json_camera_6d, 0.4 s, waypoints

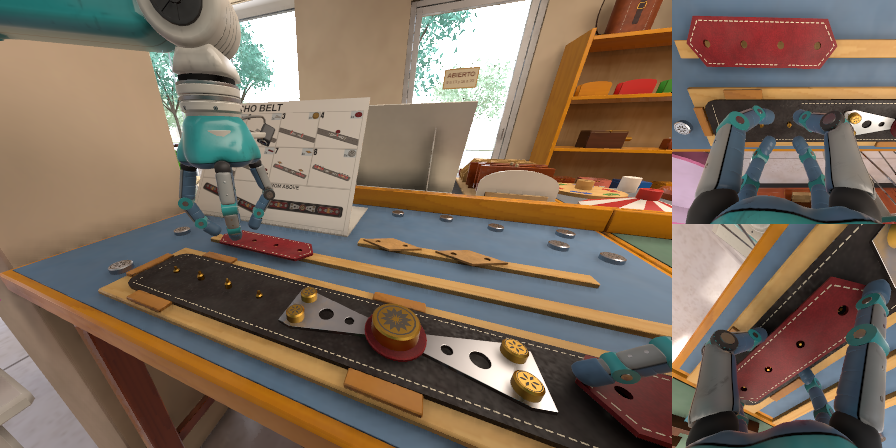R 272 130 137, 0 92 38, 36 -36 86, 53, tips 0 -33 123, 93 0 111, 0 33 123, -91 0 113. L -133 -1 293, 0 92 38, 92 -15 37, 32, tips 0 23 124, 23 0 124, 0 -23 124, -23 0 124. Base. Camera 1059, 0 -92 -38
{"right": {"position": [0.272, 0.130, 0.137], "rotation": [-0.933, -0.138, 0.331, 0.359, -0.358, 0.862], "gripper": 0.053, "thumb": [0.000, -0.033, 0.123], "index": [0.093, 0.000, 0.111], "middle": [0.000, 0.033, 0.123], "ring": [-0.091, 0.000, 0.113]}, "left": {"position": [-0.133, -0.001, 0.293], "rotation": [-0.402, -0.351, 0.846, 0.916, -0.154, 0.371], "gripper": 0.032, "thumb": [0.000, 0.023, 0.124], "index": [0.023, 0.000, 0.124], "middle": [0.000, -0.023, 0.124], "ring": [-0.023, 0.000, 0.124]}, "base": [0.000, 0.000, 0.000]}

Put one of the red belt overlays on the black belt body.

{"right": {"position": [0.272, 0.130, 0.136], "rotation": [-0.933, -0.138, 0.331, 0.359, -0.358, 0.862], "gripper": 0.038, "thumb": [0.000, -0.030, 0.123], "index": [0.093, 0.000, 0.111], "middle": [0.000, 0.029, 0.122], "ring": [-0.093, 0.000, 0.111]}, "left": {"position": [-0.133, -0.001, 0.294], "rotation": [-0.402, -0.351, 0.846, 0.916, -0.154, 0.371], "gripper": 0.126, "thumb": [0.000, 0.072, 0.123], "index": [0.093, 0.000, 0.111], "middle": [0.000, -0.073, 0.123], "ring": [-0.089, 0.000, 0.114]}, "base": [0.000, 0.000, 0.000]}
